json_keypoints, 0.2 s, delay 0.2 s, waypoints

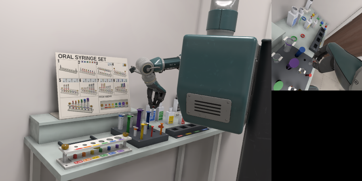R 400 -368 175, 1 1 -100, -28 -96 -1, 4, tips 14 38 124, 24 57 125, 6 56 125, -10 41 58, -22 41 52. Base. Camera -87 645 411, 50 -85 -15, -85 -52 10
{"arm": {"points": [398.4, -369.6, 294.7, 403.1, -356.9, 174.9, 396.3, -379.7, 174.6], "thumb": [14.4, 37.7, 124.2], "index": [24.2, 57.1, 125.3], "middle": [6.4, 55.8, 124.7], "ring": [-10.1, 41.5, 57.9], "little": [-21.5, 41.0, 52.5]}, "base": [0.0, 0.0, 0.000]}

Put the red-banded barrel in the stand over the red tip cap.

{"arm": {"points": [420.9, -272.4, 288.0, 424.6, -261.8, 168.1, 418.9, -280.9, 167.9], "thumb": [15.5, 45.2, 121.6], "index": [23.4, 52.9, 124.0], "middle": [6.1, 53.6, 124.1], "ring": [-10.0, 42.3, 56.3], "little": [-21.4, 41.9, 50.9]}, "base": [-0.3, 0.2, 0.001]}
